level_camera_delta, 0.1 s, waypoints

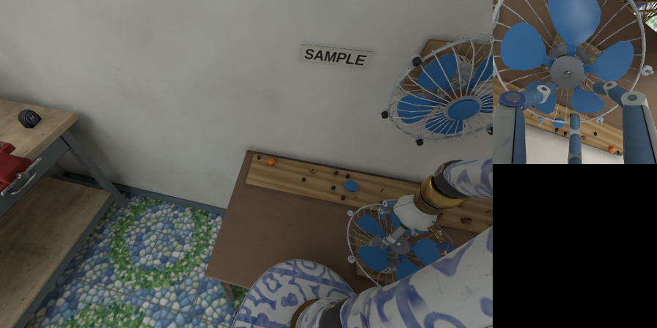R 414 613 255, 0 100 1, -96 0 27, 63, tips 0 -40 146, 35 20 147, -34 20 147. Base. Camera 1547, 0 78 63, 100 0 0

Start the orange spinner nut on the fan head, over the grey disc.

R450499562500499500501t500500501i500500500m499501500 B500500500
